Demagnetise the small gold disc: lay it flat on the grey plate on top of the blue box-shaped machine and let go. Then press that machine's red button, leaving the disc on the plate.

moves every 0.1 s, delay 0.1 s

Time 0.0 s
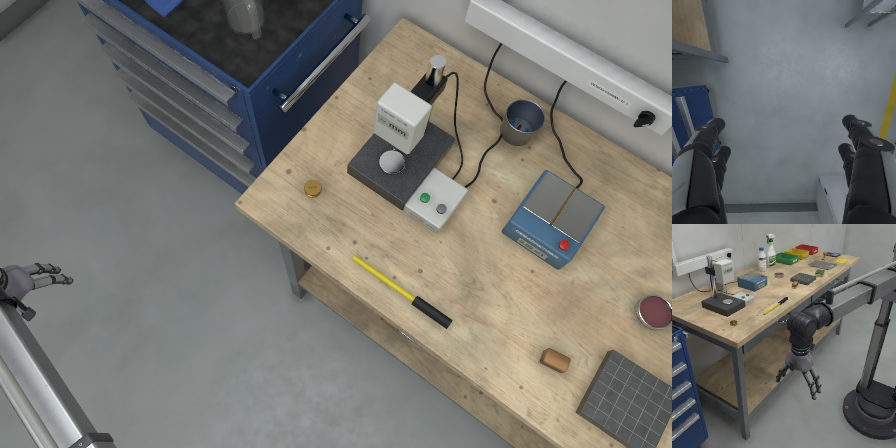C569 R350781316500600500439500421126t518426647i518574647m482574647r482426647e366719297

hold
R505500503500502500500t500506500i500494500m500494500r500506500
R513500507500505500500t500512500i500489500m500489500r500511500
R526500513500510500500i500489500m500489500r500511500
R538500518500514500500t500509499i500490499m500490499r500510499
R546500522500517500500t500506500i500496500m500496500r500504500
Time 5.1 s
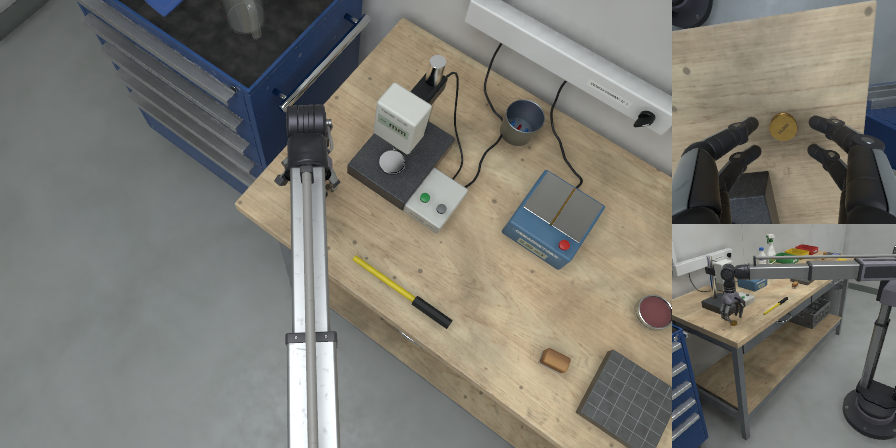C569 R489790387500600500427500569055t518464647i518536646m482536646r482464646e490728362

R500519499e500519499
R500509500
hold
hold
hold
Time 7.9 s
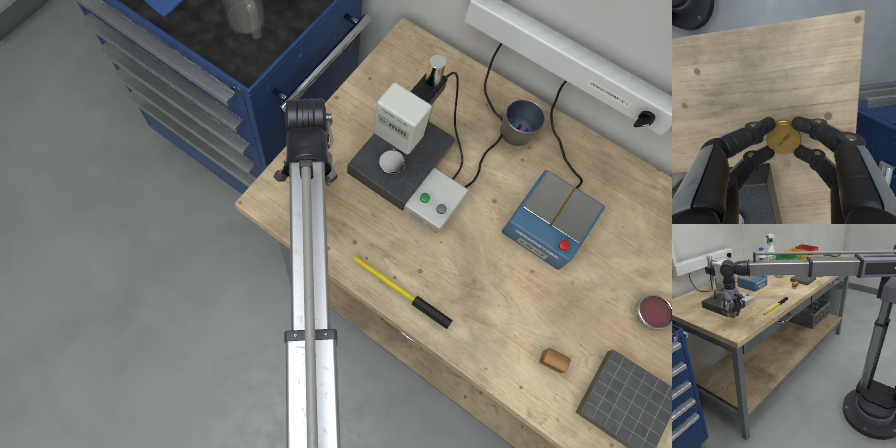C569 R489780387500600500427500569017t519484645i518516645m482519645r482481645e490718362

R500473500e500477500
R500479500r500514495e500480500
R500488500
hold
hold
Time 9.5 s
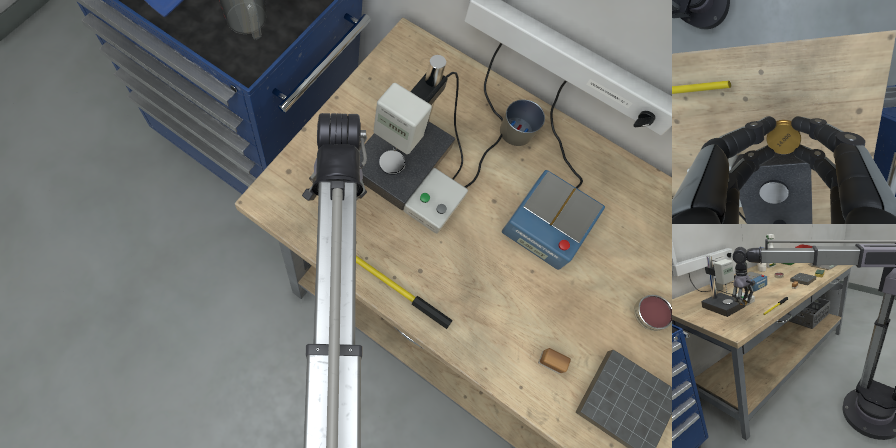C569 R508771369500600500424500565016t519484645i518516645m482518645r482481645e509710342

R548500476500497499500
R549500479
R549500483500498500500
R552500486500497500500
R553500490499497500500
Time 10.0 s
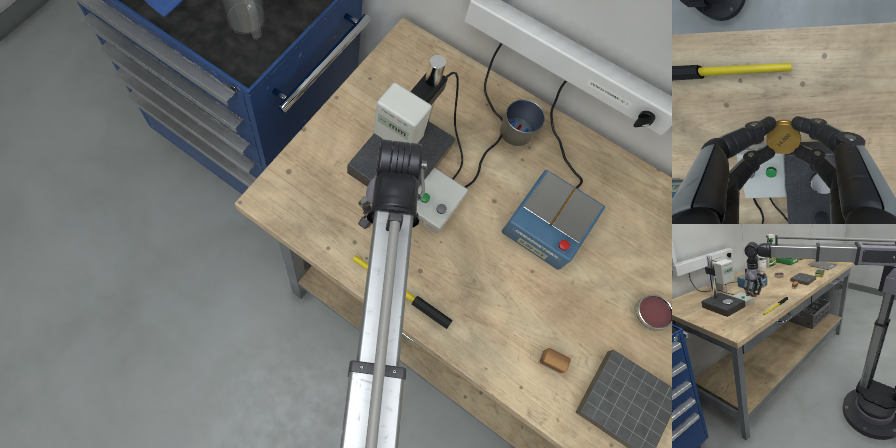C569 R534771357500600501421499562016t519484645i518516645m482518645r482481645e532709332

R553500493499498500500
R552500496500498500500
R553500498500497499500
R553500500500497499500
R554500503500497499500
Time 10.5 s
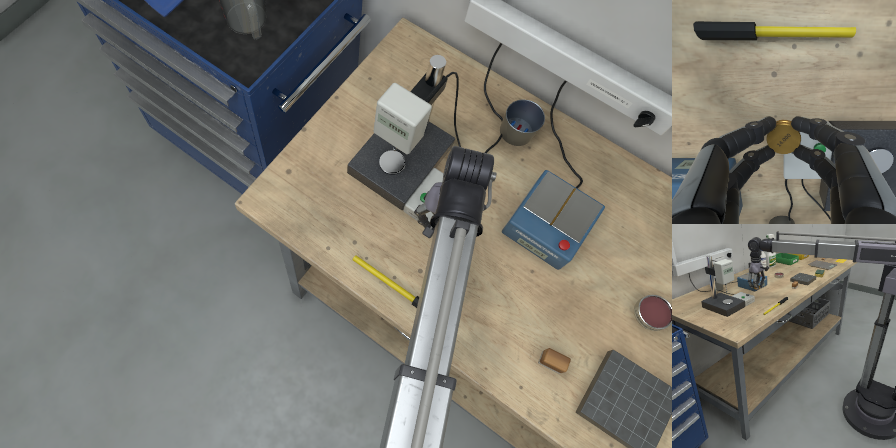C569 R562771355500600500418500558016t519484645i518516645m482518645r482481645e557709331

R554500505500498500500t499506498i501490496m501486495r501514495
R553500507500498500500
R553500509500497500500i501490496m501486495r501514495
R552500511i501490497m501486495r501514495
R551500512500498499500i501490497m501486495r501514495
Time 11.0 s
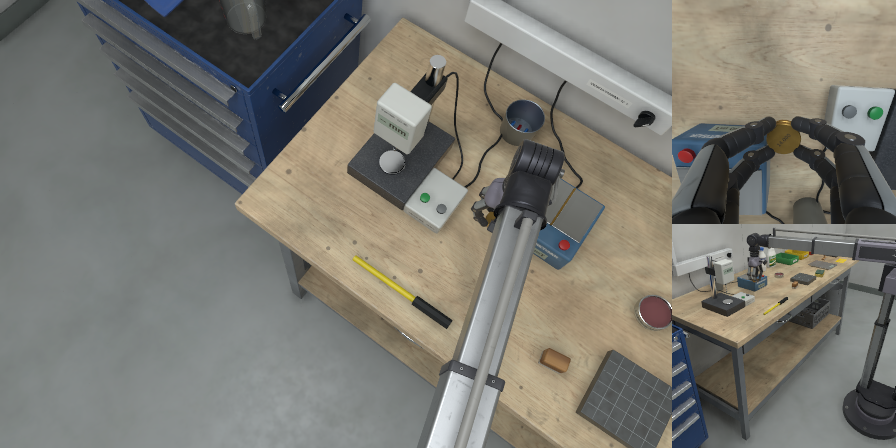C569 R590771358499600500416500554016t519484645i518516645m482518645r482481645e583709336

R551500513500497499500i501491497m501486495r501514495
R551500514500497500500i501490497m501486495r501514495
R548500515500498500500i501490496m501486495r501514494
R541500513500498500500i501490496m501486495r501514494
R532500511i501490496m501486495r501514494
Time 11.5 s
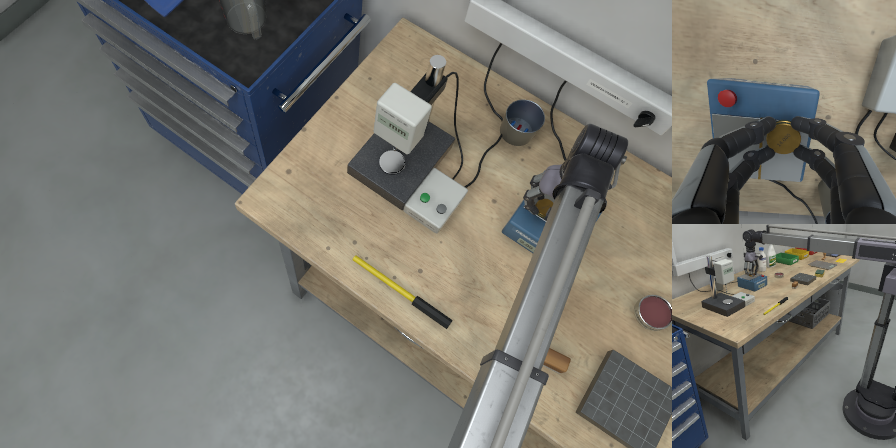C569 R617771366500600500413500550016t519484645i518516645m482518645r482481645e607709345

R519500507501499499500i501491496m501486495r501514495
R509500503i501491496m501486495r501514495
R503500501i501491496m501486495r501514495
Ri501491497m501486495r501514495
Ri501491497m501486495r501514495
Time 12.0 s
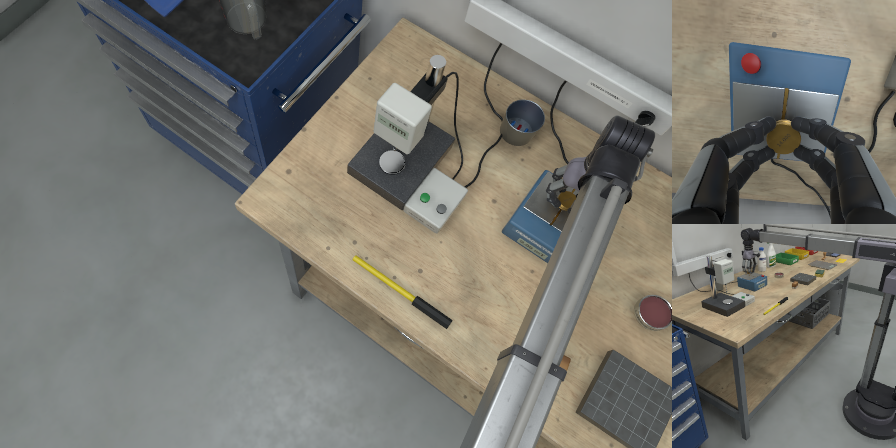C569 R624771369500600500413500549016t519484645i518516645m482518645r482481645e612709346

Ri502491497m501486495r501514495
Ri502490496m502486495r502514495
Ri502490496m502486495r502514495
R500501500i502490497m502486495r502514495
R500502500i502491497m502486495r502514495
R500503500i502491497m502486495r502514495
R500503500i502490496m502486495r502514495
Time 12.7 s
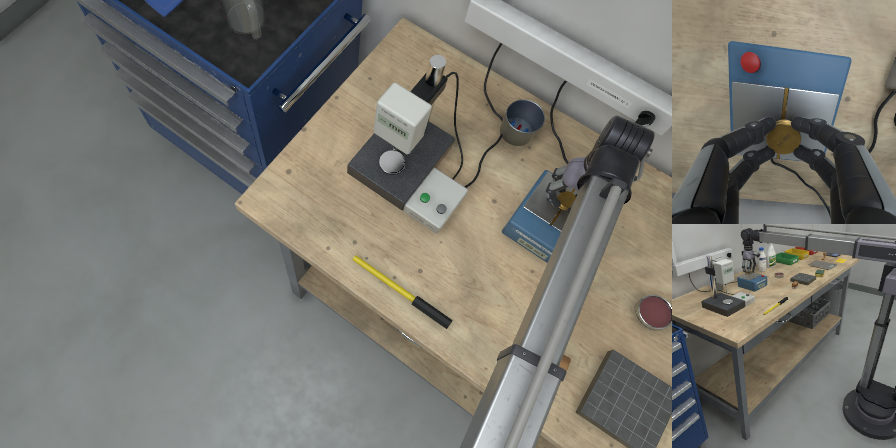C569 R624772369500600500413500549016t519484645i518516645m482518645r482481645e612710346

R500504500i502490496m502486495r502514495
R500504499i502490496m502486495r502514495
R500504499i502491496m502486495r502514495
R500504500i502491496m502486495r502514495
R500505500i502491497m502486495r502514495
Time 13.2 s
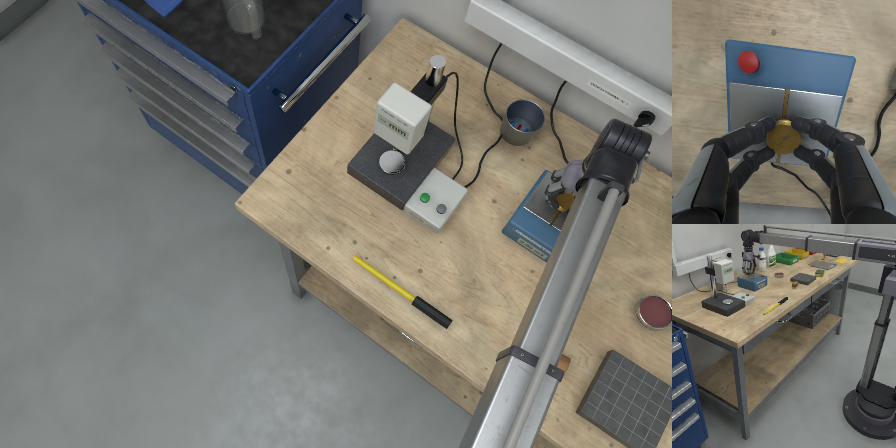C569 R624774368500600500413500549016t519484645i518516645m482518645r482481645e612712346

R500505500i502491497m502486495r502514495
R500505500i502491497m502486495r502514495
R500504500i502490497m502486495r502514495
R500499500i502491497m502487495r502514495e500499500
Ri502491497m502487496r502513496
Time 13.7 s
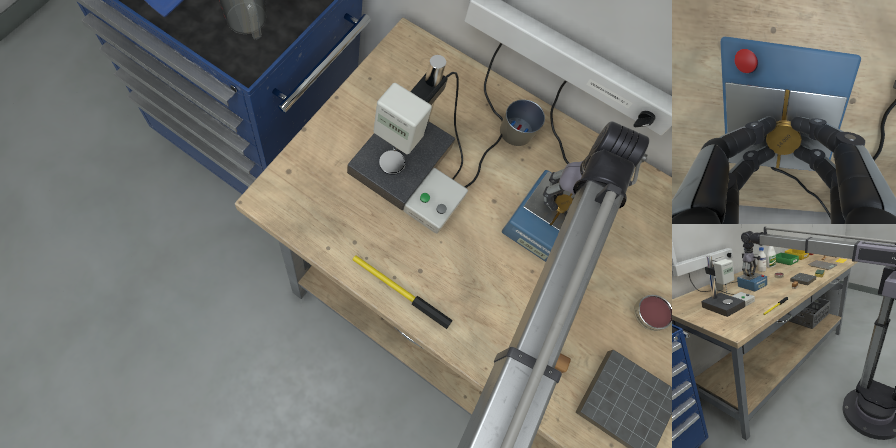C569 R624776368500600501413500549015t519485645i518515644m482518645r482481645e612714346

Ri502491497m502487496r502513496
Ri502491497m502487495r502514495
Ri502491497m502486495r502515495
Rt499504498i501494498m501491497r501510497
Rt500501500i500499500m500498500r500502500
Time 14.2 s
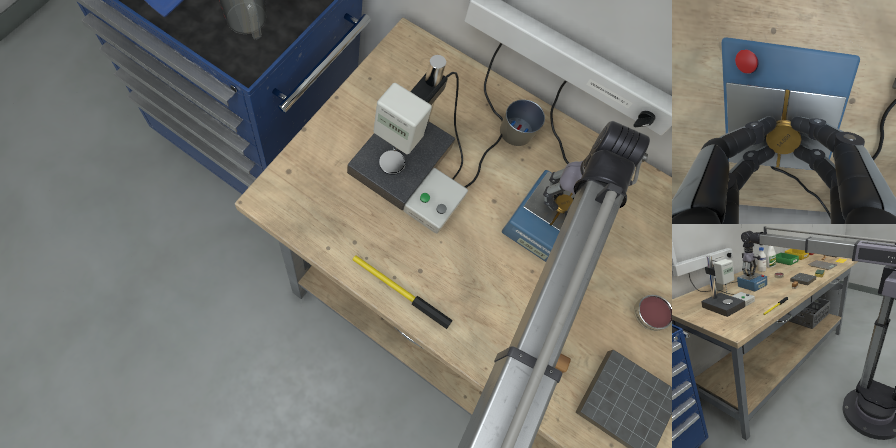C569 R624775369500600500413500549015t519484645i518516645m482518645r482481645e612714346

Rt500499500i500501500m500501500r500499500
Rt500499500i500502500m500501500r500499500
Rt500498500i500502500m500502500r500498500
Rt500497500i500502500m500502500r500498500
Rt500491500i500508500m500507500r500493500
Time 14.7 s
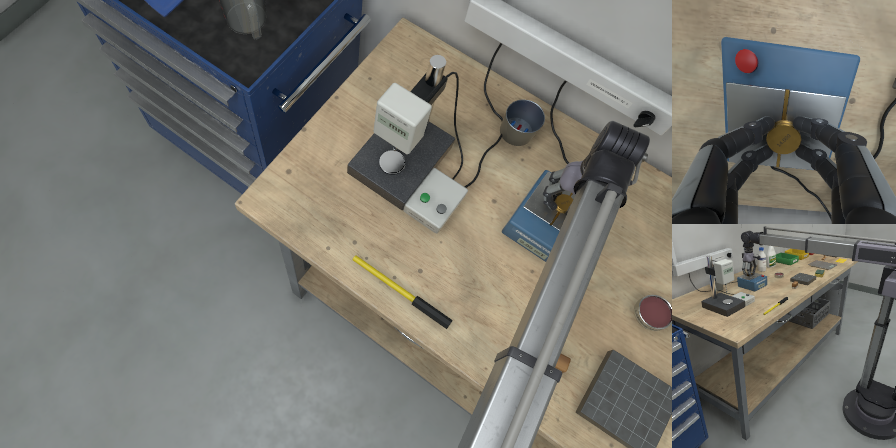C569 R624775368500600500413500549021t519482645i518518645m482521646r482478646e612714346

Rt500487501i500514501m500511500r500489500
Rt500490501i500512501m500509500r500491500
Ri500507501m500505501r500496501
hold
hold
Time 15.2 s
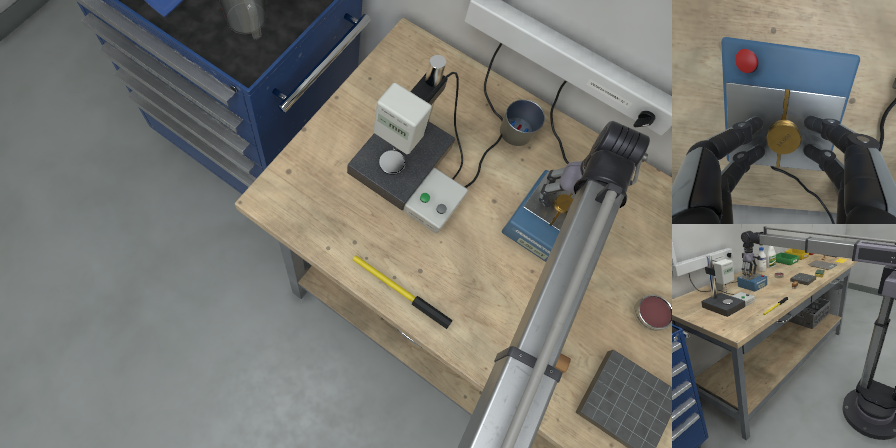C569 R624775368500600500413500549045t519470646i518531646m482531647r482469647e612714346

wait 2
R500499500
R500494500t499499500e500494500
R500488500e500488500
R500485500e500485500
R500489500e500489500
hold
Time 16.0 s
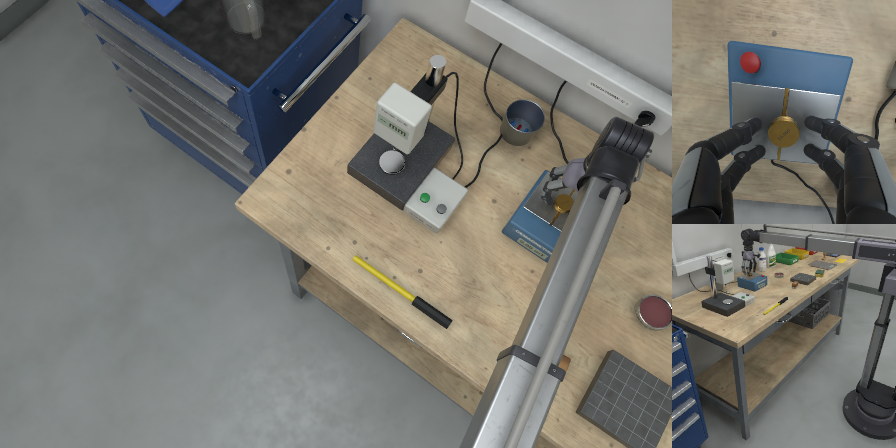C569 R624770368500600500413500549046t518469646i518531646m482531647r482469647e612709346

hold
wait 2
R500500499t500502500i500498500m500497500r500503500
R498500490t500505500i500495500m500494500r500506500
R496500479
R493499464t500505500i500495500m500494500r500506500
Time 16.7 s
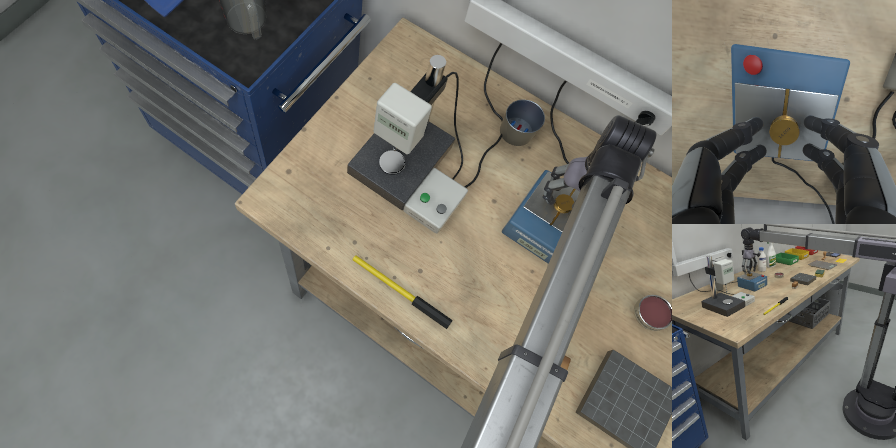C569 R624770366500600500413500549040t518472646i518528646m482528647r482473647e611709342

R492499453t500505500i500496500m500494500r500506500
R492500452t500505500i500496500m500494500r500506500
R492500460t500505500i500496500m500494499r500506499
R494500474t500504500i500496500m500494499r500506499
R497500486t500504500i500496500m500495500r500506500
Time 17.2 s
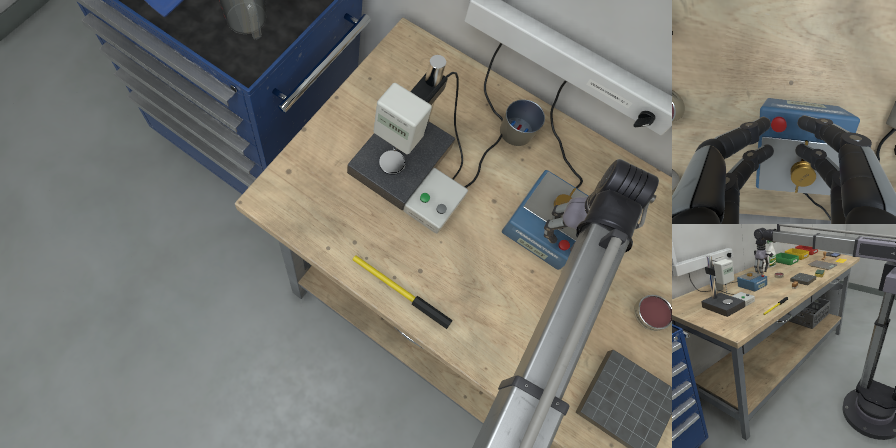C569 R620770344500600501413500549027t518479646i518522646m482520647r482481647e606708321

R500500495t500504500i500496500m500496500
Rt500504500i500496500m500496500r500504500
Rt500504500i500496500m500495500r500505500
R500500500t500504500i500496500r500505500
Rt500504500i500496500m500496500r500505500
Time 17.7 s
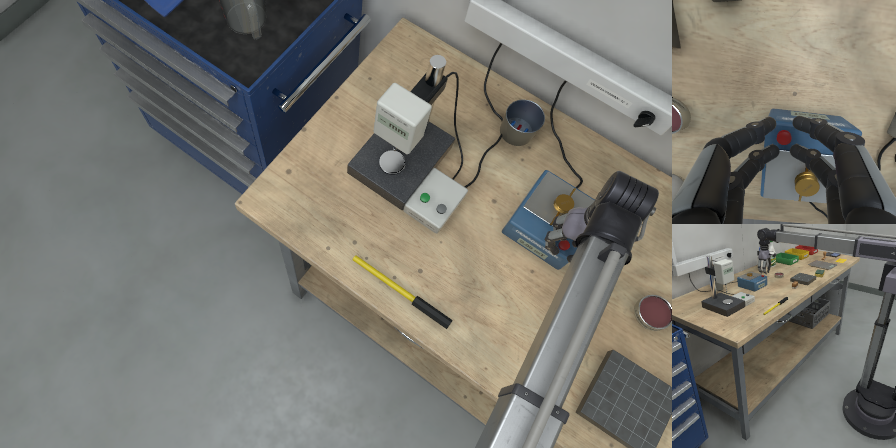C569 R620770342500600500413500549015t518485646i518517646m482513646r482488647e606708320

Rt500504500i500496500m500495500r500505500
Rt500504500i500496500m500495500r500505500
R500501500t500504500i500496500m500495500r500505500
R500502500t500504500i500496500m500495500
R500502500t500504500i500496500
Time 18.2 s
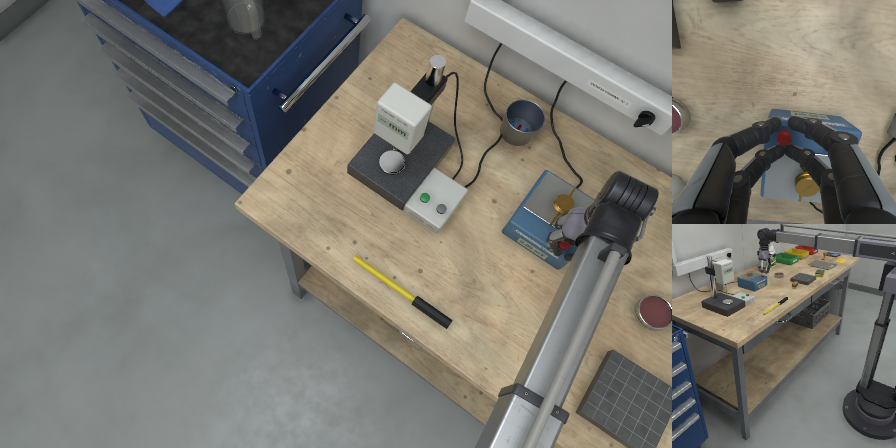C569 R620770342500600500413500549004t518491646i518511646m482508647r482494647e606709320

R500503500t500504500i500496500
R500504500i500495500m500497499
R500504500t501500500i500497500
R500504500t500504498i500494497m500492496r500508496
R500505500t500508496i500489494m500486493r500514493
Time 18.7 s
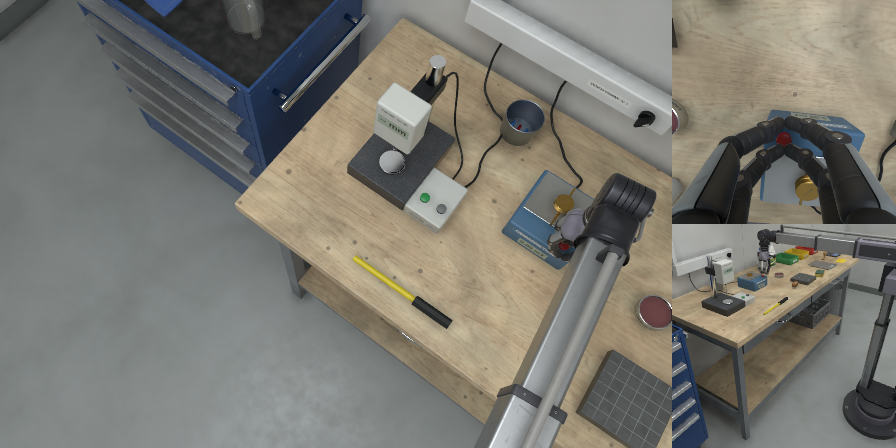C569 R620772342500600500413500549000t518494647i518508647m482507648r482493648e606711320

R500505500t500512494i500484491m500481490r500519490
R500505500i500484492
R500505500
R500505500
R500505500t500511495m500482491
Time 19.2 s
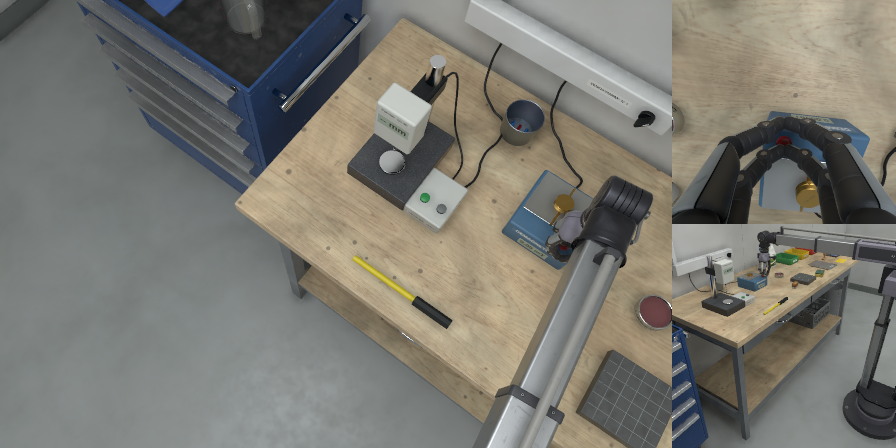C569 R620775342500600500413500549000t518496646i518506646m482505647r482495647e606713320

R500504500
R500504500
R500500500r500518491
hold
hold
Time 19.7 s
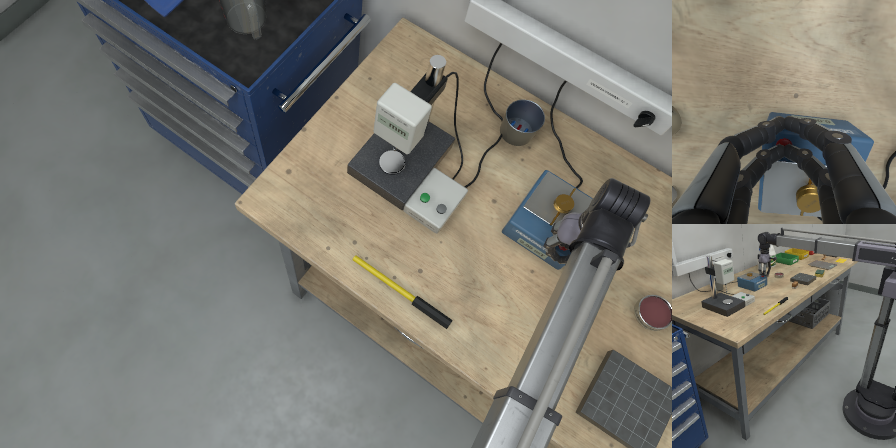C569 R620776342501600501413500549000t518496646i518506646m482505646r482495647e606714320

R500500500
hold
hold
R500497500
R500491500e500491500
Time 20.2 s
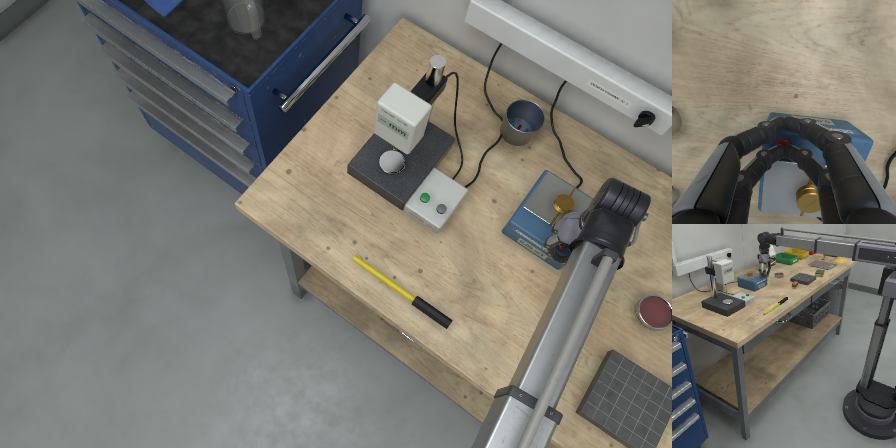C569 R620775342500600501413500549000t518496646i518506646m482505647r482495647e606714320

R500484500e500484500
R500481500e500481500
R500485500e500485500
R500493500e500493500
hold
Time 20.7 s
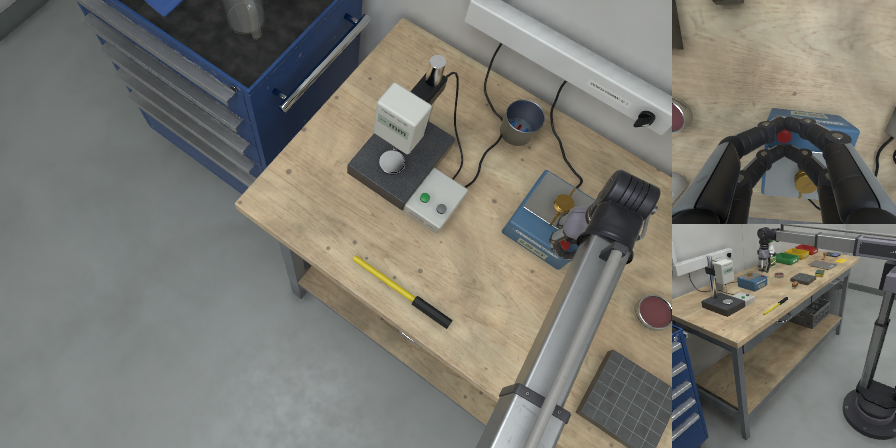C569 R619768342500600500413500549000t518496646i518506646m482505647r482495647e606707320

hold
R498500497t500509495i500486493m500483492r500517492
R492500486t500490504i500506503m500504502r500496502
R484500473t500458507i500542506m500543506r500457506
R476500461t500437502i500560503m500557503r500440503
R474500459t500447498i500560498m500562497r500438497
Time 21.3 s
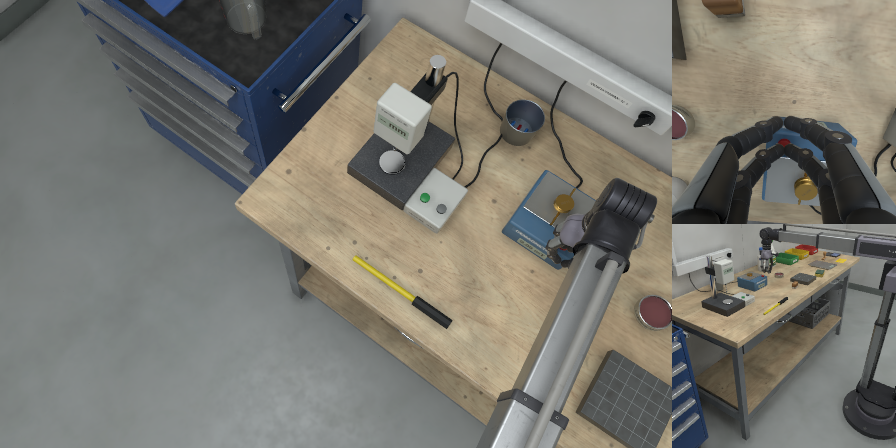C569 R615768334500600501413500549036t518473653i518525652m482523652r482476652e600707310

R481500469t500467494i500537494r500462493
R490500483t500484495
hold
R499500499
Rt500499500
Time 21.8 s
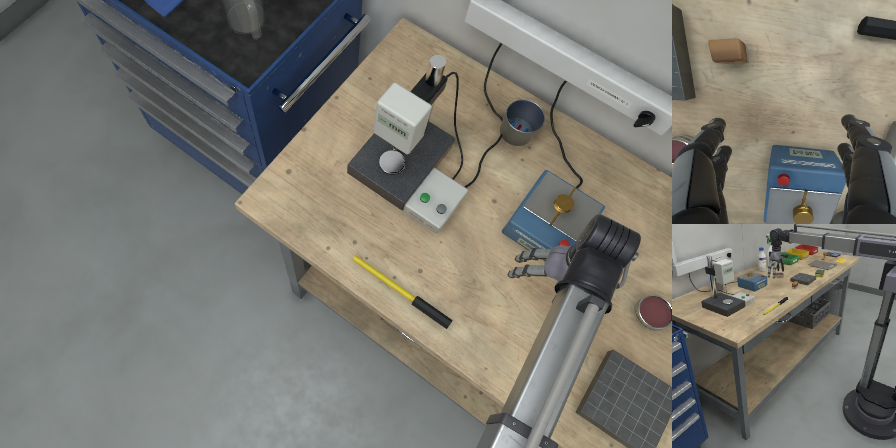C569 R608768323500600501413500549126t518425646i518573647m482574647r482427647e595707301

R500500500t500501501
hold
Rt500502500
hold
hold
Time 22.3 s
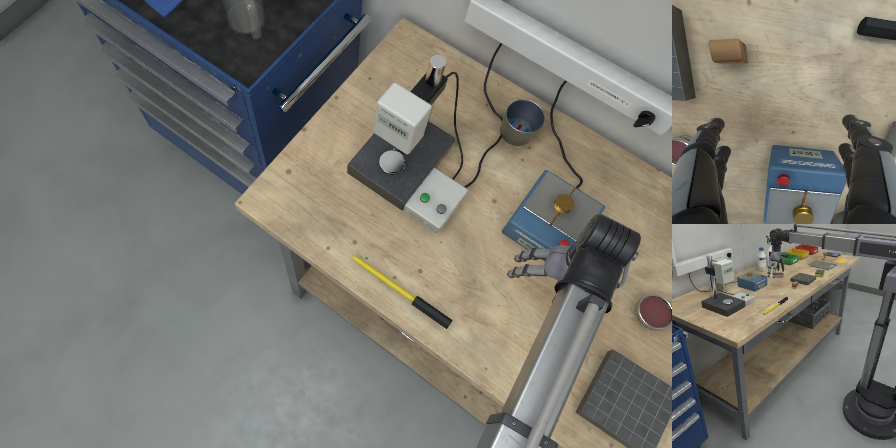C569 R608768323500600500413500549126t518426647i518574647m482574647r482426647e595707301

hold
hold
hold
hold
hold
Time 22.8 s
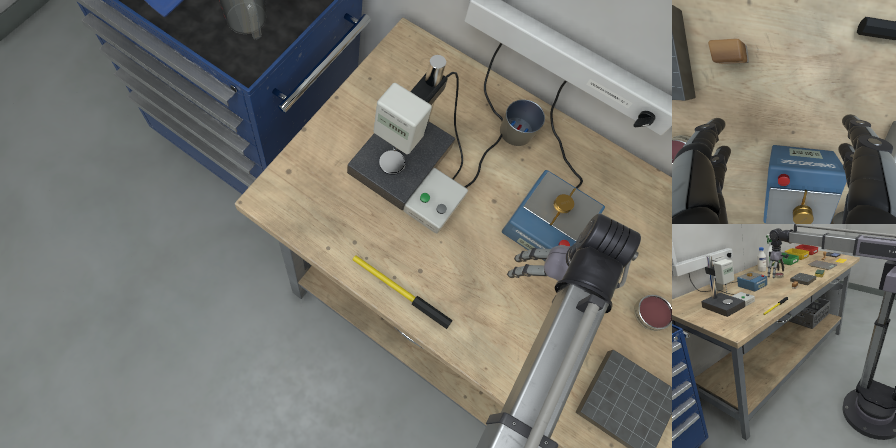C569 R608768323500600500413500549126t518426647i518574647m482574647r482426647e595707301

done
